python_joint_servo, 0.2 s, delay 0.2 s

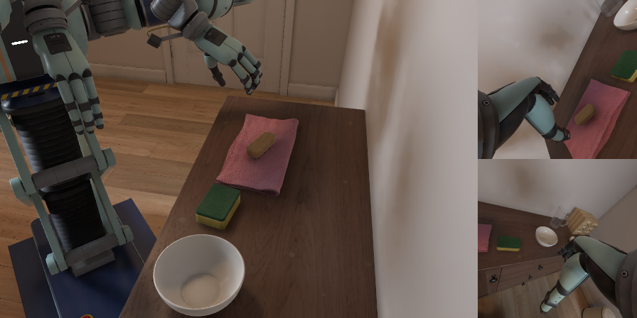R joints 110 14 -79 111 -104 102 -86, 451 45 1046, 0 0 -100, 100 0 0, 96, tips 15 -12 123, 21 106 124, 4 106 125, -13 107 122. L joints 114 72 -95 137 59 -108 69, 433 374 994, -3 38 -92, -93 -35 -12, 64, tips 15 -7 125, 21 -86 126, 4 -86 126, -12 -87 122. Torso joints 283. Camera 1125 -66 1418, -66 43 -61, 54 84 0
right.servo_j([1.921, 0.238, -1.385, 1.933, -1.817, 1.775, -1.501])
right.gripper.move(0.096)
right.move_thumb(0.015, -0.012, 0.123)
right.move_index(0.021, 0.106, 0.124)
right.move_middle(0.004, 0.106, 0.125)
right.move_ring(-0.013, 0.107, 0.122)
left.servo_j([1.993, 1.263, -1.664, 2.389, 1.037, -1.889, 1.198])
left.gripper.move(0.064)
left.move_thumb(0.015, -0.007, 0.125)
left.move_index(0.021, -0.086, 0.126)
left.move_middle(0.004, -0.086, 0.126)
left.move_ring(-0.012, -0.087, 0.122)
torso.move(0.283)

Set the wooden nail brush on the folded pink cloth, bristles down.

left.servo_j([2.014, 1.245, -1.637, 2.398, 1.085, -1.929, 1.209])
left.gripper.move(0.063)
